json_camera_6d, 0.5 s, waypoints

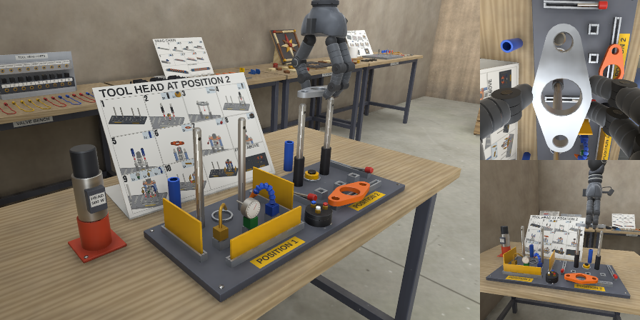R 187 -173 880, 0 93 36, 63 28 -72, 53, tips 0 -38 176, 15 38 178, -15 38 178. Base. Camera 1213, 0 -93 -36
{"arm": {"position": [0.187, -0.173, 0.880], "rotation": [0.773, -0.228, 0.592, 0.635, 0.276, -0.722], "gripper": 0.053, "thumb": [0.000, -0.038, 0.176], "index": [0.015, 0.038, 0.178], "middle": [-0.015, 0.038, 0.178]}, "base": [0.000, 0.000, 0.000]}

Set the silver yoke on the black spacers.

{"arm": {"position": [0.186, -0.100, 0.913], "rotation": [0.774, -0.231, 0.590, 0.634, 0.284, -0.720], "gripper": 0.039, "thumb": [0.000, -0.018, 0.171], "index": [0.015, 0.022, 0.175], "middle": [-0.015, 0.022, 0.175]}, "base": [0.000, 0.000, 0.001]}
